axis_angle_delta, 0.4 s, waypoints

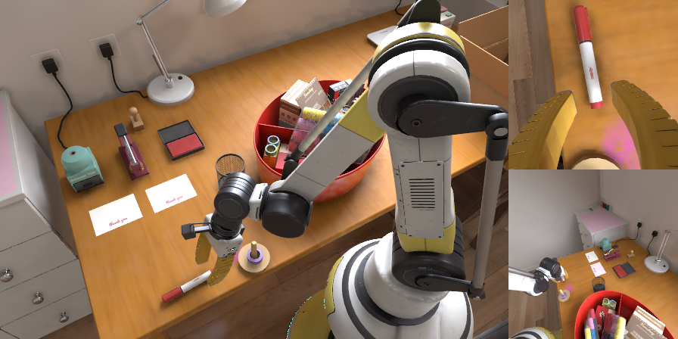R 454 75 788, 23 26 -94, 74 -67 0, 42. Camera 244 378 1617, 18 -59 -78, -96 -29 0

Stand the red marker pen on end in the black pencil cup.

position: 0.2 0.3 -3.2; rotation: -0.28 0.81 0.52 0.2; gripper: 4.1
